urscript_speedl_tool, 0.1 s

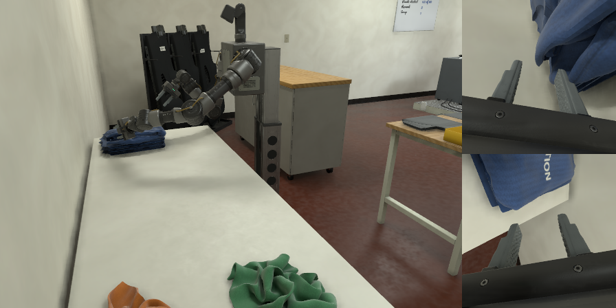R -447 424 2012, -68 69 -24, -60 -72 -36, 50. L -628 518 1685, -72 38 58, 29 93 -23, 46. Base. Camera 1446, -1 36 93, 100 2 0

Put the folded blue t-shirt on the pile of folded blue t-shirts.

speedl(in_tool([0.000, 0.000, 0.000, 0.00, 0.00, 0.00]), a=5) # right
rq_move(139) # right
speedl(in_tool([0.016, 0.017, 0.038, 0.05, -0.16, -0.06]), a=5) # left
rq_move(150) # left
set_base([0.000, 0.000, 0.00])
